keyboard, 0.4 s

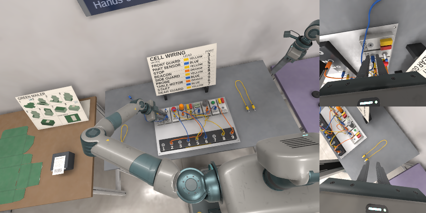R 512 884 643, -29 95 -4, 58 21 79, 26. L -129 1102 499, 52 85 7, -13 0 99, 24. Base. Camera 1163, -13 88 46, 99 15 0

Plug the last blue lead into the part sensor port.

L> a21 r56 s2 j1
